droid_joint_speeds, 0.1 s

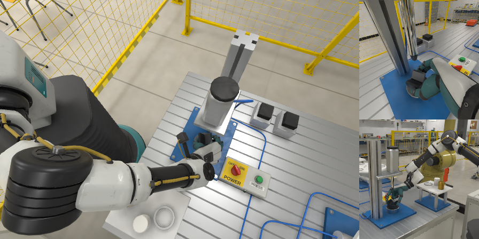R joints -42 136 86 -120 -24 -68, 563 -331 70, 19 61 -77, 97 -23 5, 44, tips 16 15 125, 23 76 126, 6 73 125, -10 43 56, -22 42 51. Torso joints 270. Camera 399 -504 716, 14 40 -90, 94 -34 0

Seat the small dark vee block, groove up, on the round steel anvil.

[-0.02, 0.00, 0.00, 0.05, -0.01, -0.05, 0.70, -0.032, -0.237, 0.092, 0.010, 0.130, 0.031, 0.004, 0.115, 0.046, 0.000, 0.000, 0.000, 0.000, 0.000, 0.000, 0.000]
